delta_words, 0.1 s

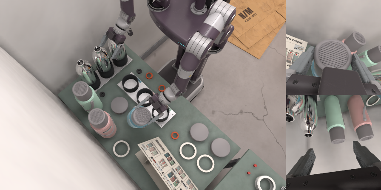R -235 1122 679, -54 67 -51, 68 0 -73, 94. L -41 1176 327, -77 45 -45, -60 -28 75, 93. Base. Camera 1574, -4 94 35, 100 4 0

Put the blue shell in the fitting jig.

R right 0 L right 14 up 7 near 4 tipaway 4 tipleft 4 close 10 B500500500
